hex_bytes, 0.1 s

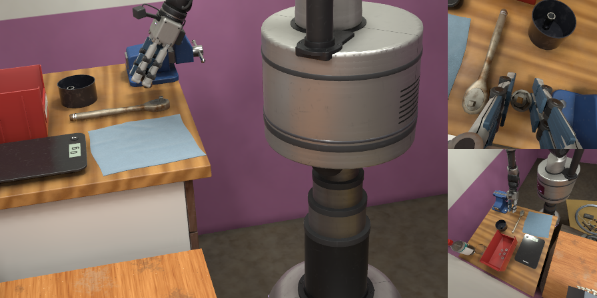R -241 667 1628, -52 85 -12, -22 1 98, 30. Camera 731, -3 48 88, 100 6 0

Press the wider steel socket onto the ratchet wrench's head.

7AB73178D87677B835FFF
